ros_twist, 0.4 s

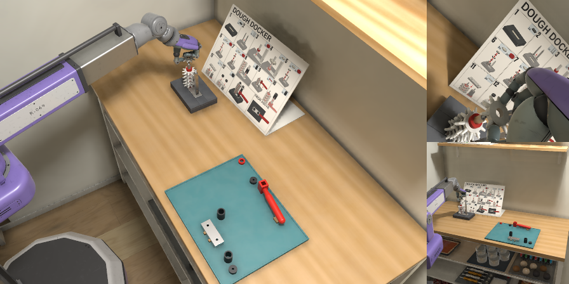R 818 -32 164, 2 -5 -100, 97 -26 3, 15, tips 17 23 104, 17 72 106, 7 33 79, -8 30 72, -17 31 64. Base. Camera 29 -940 1172, 45 44 -78, 70 -71 0

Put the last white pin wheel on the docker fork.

twist: {linear: {x: 0.007, y: 0.006, z: -0.020}, angular: {x: 0.00, y: 0.00, z: 0.00}}
gripper: {position: 0.000}
thumb: {thumb_x: 0.000, thumb_y: 0.000, thumb_z: 0.000}
index: {index_x: 0.000, index_y: 0.000, index_z: 0.000}
middle: {middle_x: 0.000, middle_y: 0.000, middle_z: 0.000}
ring: {ring_x: 0.000, ring_y: 0.000, ring_z: 0.000}
little: {little_x: 0.000, little_y: 0.000, little_z: 0.000}
cmd_vel: {linear: {x: 0.000, y: 0.000}, angular: {z: 0.000}}
